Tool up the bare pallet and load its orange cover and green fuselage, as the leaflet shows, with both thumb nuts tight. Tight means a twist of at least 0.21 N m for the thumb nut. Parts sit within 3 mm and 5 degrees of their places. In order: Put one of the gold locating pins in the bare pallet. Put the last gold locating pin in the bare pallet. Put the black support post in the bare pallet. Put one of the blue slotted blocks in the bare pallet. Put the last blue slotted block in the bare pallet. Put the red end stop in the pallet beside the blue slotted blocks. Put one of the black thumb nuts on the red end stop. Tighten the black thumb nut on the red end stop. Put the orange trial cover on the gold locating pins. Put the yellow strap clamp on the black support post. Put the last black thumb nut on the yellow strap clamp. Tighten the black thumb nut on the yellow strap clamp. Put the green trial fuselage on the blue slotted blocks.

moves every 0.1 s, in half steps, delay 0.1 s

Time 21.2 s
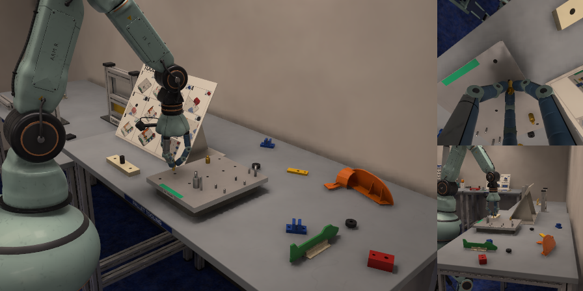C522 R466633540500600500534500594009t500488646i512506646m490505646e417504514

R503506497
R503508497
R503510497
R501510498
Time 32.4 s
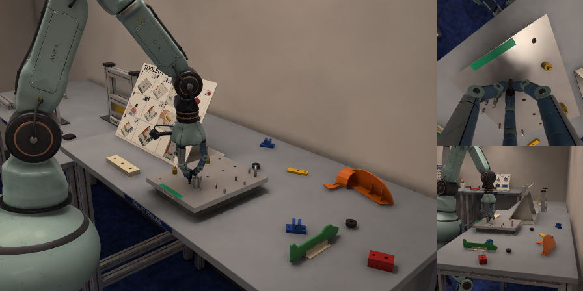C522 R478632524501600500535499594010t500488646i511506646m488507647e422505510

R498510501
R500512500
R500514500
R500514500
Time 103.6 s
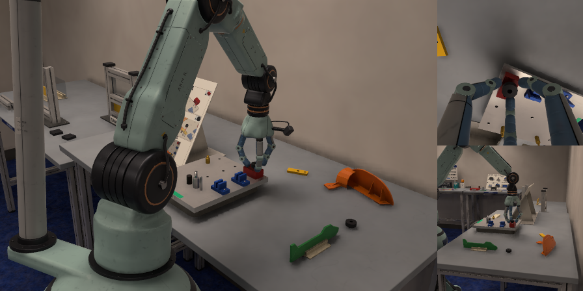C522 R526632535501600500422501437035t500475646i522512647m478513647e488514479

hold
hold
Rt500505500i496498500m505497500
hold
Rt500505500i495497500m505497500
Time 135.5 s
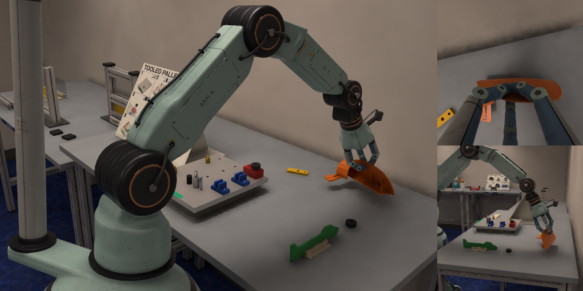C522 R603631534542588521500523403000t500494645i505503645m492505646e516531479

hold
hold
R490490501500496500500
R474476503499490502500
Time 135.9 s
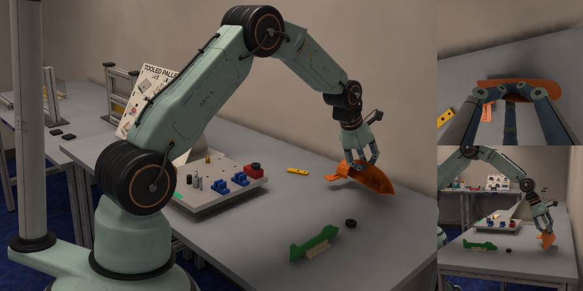C522 R602630534541588522501523403000t500494645i505503645m492505646e515530478

R448460506495480503500
R425450508491470505500
R405450509490460503500
R389454511490454503500
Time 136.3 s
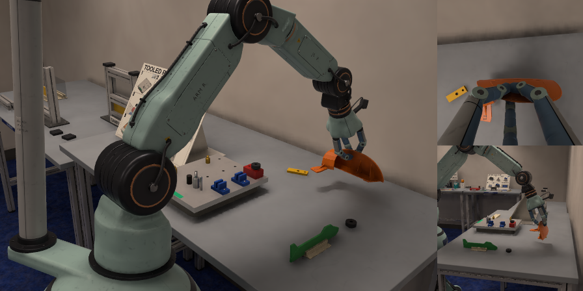C522 R587620536535590525522518404000t500494645i505503645m492505646e505520475

R383462513489454499500
R378466514491452496500
R377472512490450494500
R379476512490452494500
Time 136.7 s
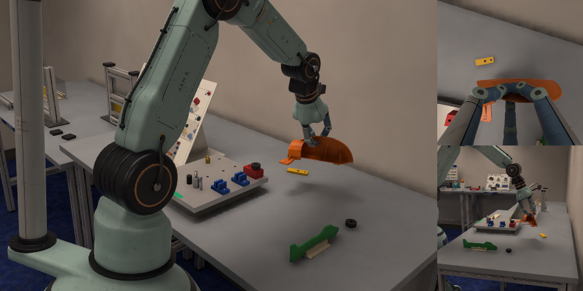C522 R561613539529591530554510417000t500494645i505503645m492505646e490510469

R377478512492452494500
R375482513492450494500
R375486513492450494500
R378488514491450496500
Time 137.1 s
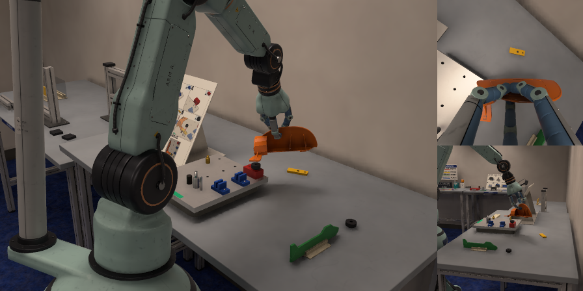C522 R534609541523591533581501441000t500494645i505503645m492505646e478503462

R375492513492448500500
R375496513493446504500
R378502514494446508500
R376506515497444513500
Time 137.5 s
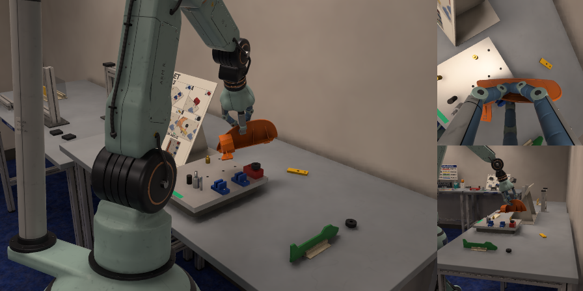C522 R507608544509593535597500476000t500494645i505503645m492505646e472501457

R379516514499446519500
R388526514500448523500
R406536511502456522500
R432538510503466520500
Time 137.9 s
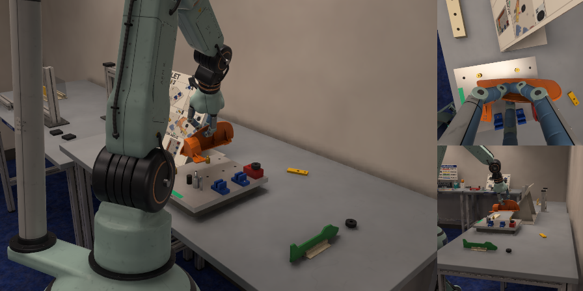C522 R481614547482593533598514515000t500494645i505503645m492505646e472502461

R458534505502480514500
R482524503502492508500
R494514500501496504500
R500504500
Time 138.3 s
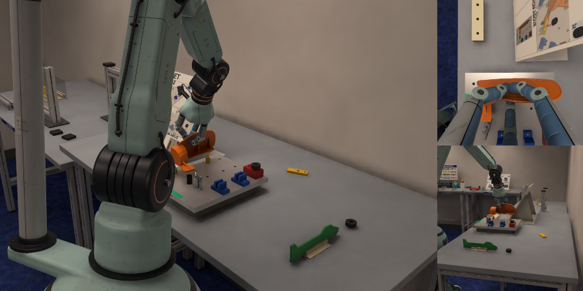C522 R477618548475591532596518522000t500494645i505503645m492505646e473504466

hold
hold
hold
R500502500499500502500
R500504500
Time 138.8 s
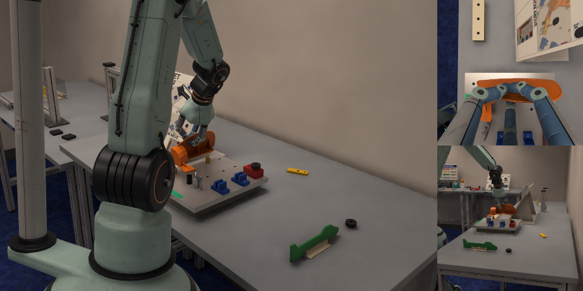C522 R477619548474591532596519522000t500494645i505503645m492505646e473504466

R501506502498500501500
R500508500498500501500
R500510500
R502510499498502501500
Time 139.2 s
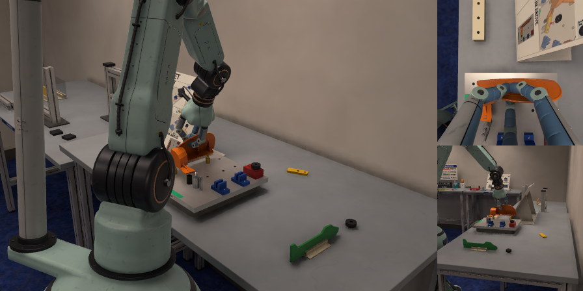C522 R477620548474591531595520522000t500494645i505503645m492505646e474505468

R500510500
R500508500500500500500
hold
R500502500
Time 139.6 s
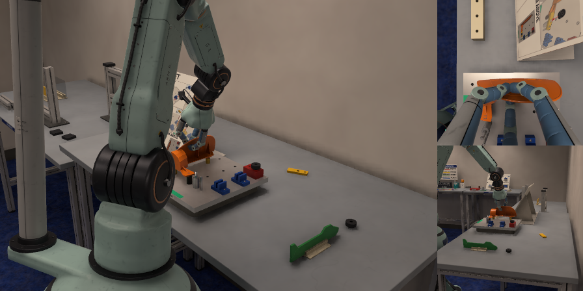C522 R478622548474591531596520521000t500494645i505503645m492505646e474505469

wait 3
Rt500511494i485492490m515491491
Rt500501500i499500500m501500500
Rt500498500i502501500m498501500
Rt500496500i503502500m497502500
Rt500489500i509506500m491505500
Rt500482500i514509500m485508499
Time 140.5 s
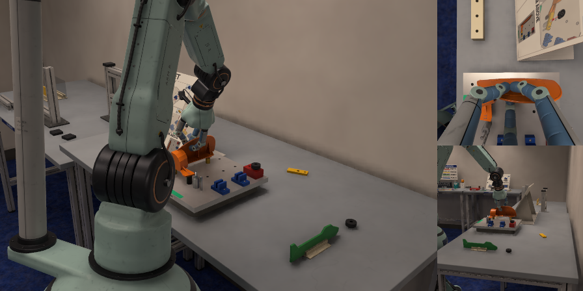C522 R478622548474592530596520521009t500488646i510505646m488508646e474505469

Rt500486500m490505500
Rt500493501i508505501
Ri503502501
Rm500500501
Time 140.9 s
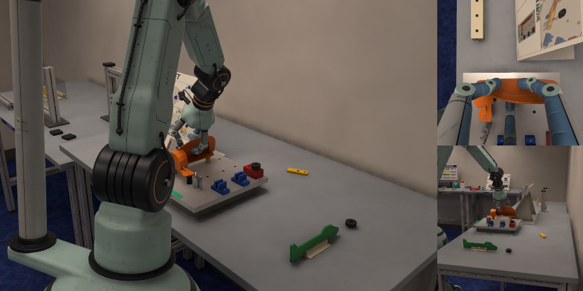C522 R478622548474592530596520521035t500475647i522513647m478513647e474505469

hold
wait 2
R503494497
R505486497
R511476493501498498500
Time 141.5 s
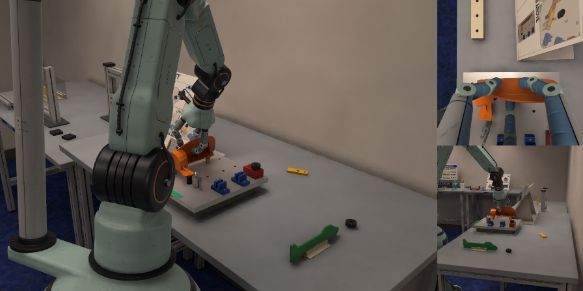C522 R478621548474592530596520521034t500475647i522513647m478513647e474505468

R519468493502492493500
R534466497505480482500
R551470505510464468500
R570476514510446452500
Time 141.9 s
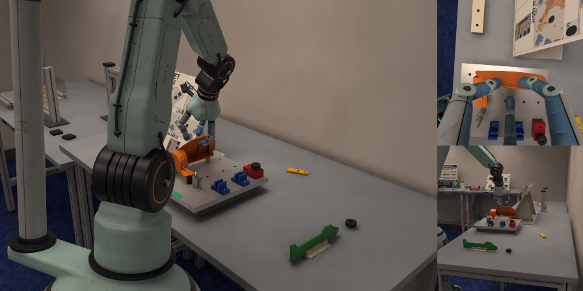C522 R486614547481593531593506537034t500475647i522513647m478513647e473503463

R583484523509434442500
R586490527507432440500
R579494522503438443500
R557496518499454457500
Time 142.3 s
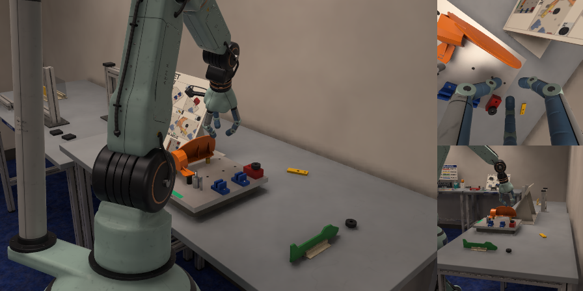C522 R504611552506594533560470575034t500475647i522513647m478513647e474504465

R534498512499472473500
R516500506500488485500
R506500500498496494500
hold
